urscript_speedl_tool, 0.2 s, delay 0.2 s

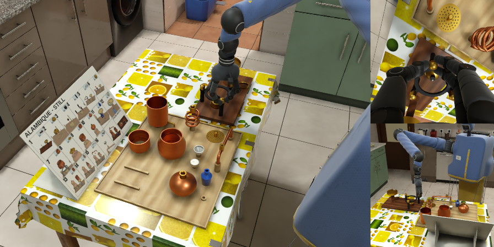R 160 935 1184, 0 100 0, -99 0 -10, 9, tips 0 -17 176, 15 13 177, -15 14 178. Base. Camera 1046, 0 67 74, 100 0 0

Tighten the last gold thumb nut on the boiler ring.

speedl(in_tool([0.003, 0.004, 0.001, 0.01, -0.01, 1.31]), a=5)
rq_move(255)
set_thumb([0.000, 0.000, 0.000])
set_index([0.000, 0.007, 0.005])
set_middle([0.000, -0.005, -0.001])
set_base([0.000, 0.000, 0.00])
